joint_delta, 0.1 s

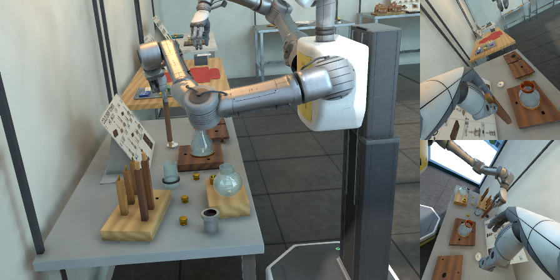R joints 28 110 -1 100 141 -84 -42, 463 -481 465, 0 0 -100, 45 89 0, 73, tips 11 6 134, 26 95 136, 7 95 136, -11 43 71. L joints 79 18 -45 85 85 -76 1, 626 -161 315, -15 -8 -99, -22 97 -5, 5, tips 16 -35 134, 17 -65 135, 7 -49 68, -11 -47 60. Torso joints 653. Base. Camera 456 1425 727, 1 -94 -35, -100 2 -7

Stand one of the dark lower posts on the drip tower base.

R500501500500501501500501t500499500i500500500m500500500r500500500 L512434487444517506422495t503473489i505526488m500501500r500501500 B500500500
